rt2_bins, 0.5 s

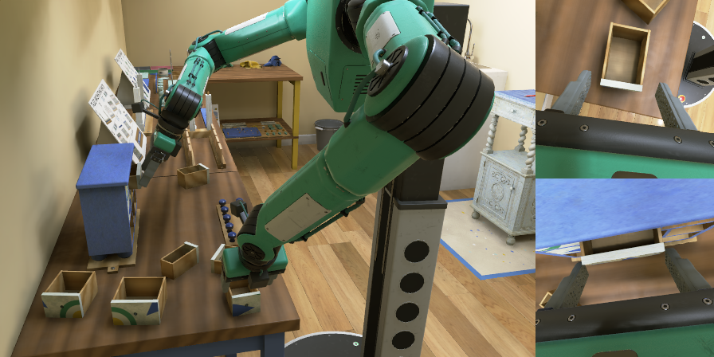R 567 -21 179, 51 7 -86, 14 -99 0, 94. L 321 319 80, 12 -54 -84, -98 -22 0, 79. Base. Camera 343 1092 625, -7 -92 -39, -100 7 1

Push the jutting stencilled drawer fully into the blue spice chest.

0 121 128 127 129 117 128 37 128 128 128 128 128 128 72 128 128 128
